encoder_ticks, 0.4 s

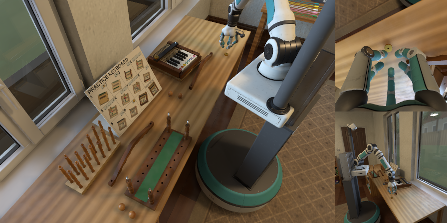R joints 38 48 96 1 36 -70, 498 -343 90, 0 1 -100, 85 52 0, 39, tips 0 -28 146, 27 -9 147, 16 22 147, -16 22 147, -26 -8 147. Torso joints 672. Base. Camera -159 909 1017, 44 -45 -77, -71 -70 0
2484,2593,3144,2055,2458,1250,39,0,-28,146,27,-9,147,16,22,147,-16,22,147,-26,-8,147,672,0,0,2048

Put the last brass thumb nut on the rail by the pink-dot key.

2493,2606,3137,2049,2449,1240,40,0,-28,146,27,-9,147,17,22,147,-16,23,146,-26,-9,146,672,0,0,2048
